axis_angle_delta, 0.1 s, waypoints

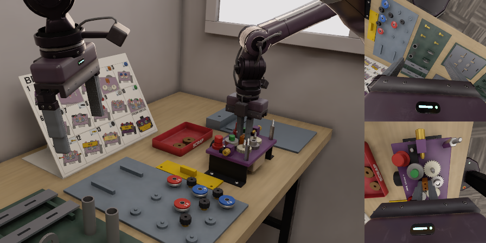R 494 -291 89, 0 0 -100, -100 1 0, 14. L 523 285 304, -4 -14 -99, -36 93 -11, 110. Base. Camera 85 652 541, 51 -77 -38, -82 -57 3

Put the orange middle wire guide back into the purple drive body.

right position: 0.0 0.1 0.1; rotation: -0.10 -0.54 0.83 0.4; gripper: 2.2
left position: 0.0 0.0 0.0
base: 0.0 0.0 0.0
